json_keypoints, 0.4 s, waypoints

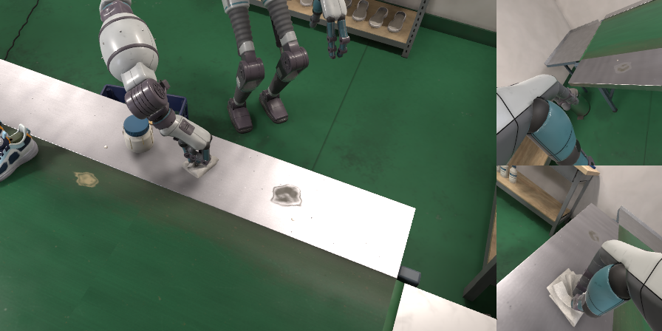R 812 -568 838, 1 0 -100, 66 76 1, 0, tips 21 46 154, 25 64 155, 9 54 93. L 673 -118 1053, 0 0 -100, -100 0 0, 119, tips 22 14 152, 30 -130 154, 6 -130 154. Camera 1678 -797 1997, -55 25 -80, 37 93 4
{"right": {"points": [811.0, -567.9, 958.4, 805.4, -575.1, 838.3, 818.5, -560.0, 838.5], "thumb": [20.9, 45.8, 153.9], "index": [25.1, 64.2, 154.9], "middle": [8.7, 54.5, 92.5]}, "left": {"points": [673.1, -118.4, 1172.5, 603.6, -118.4, 1052.5, 742.6, -118.3, 1052.5], "thumb": [21.5, 13.5, 151.9], "index": [29.9, -129.7, 153.6], "middle": [5.8, -130.2, 154.5]}}

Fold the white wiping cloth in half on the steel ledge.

{"right": {"points": [808.3, -576.7, 970.0, 808.5, -577.0, 849.6, 823.3, -563.3, 851.3], "thumb": [21.4, 53.4, 152.9], "index": [25.2, 63.4, 154.5], "middle": [8.7, 54.5, 92.7]}, "left": {"points": [673.1, -118.5, 1172.5, 603.6, -118.5, 1052.5, 742.6, -118.5, 1052.5]}}
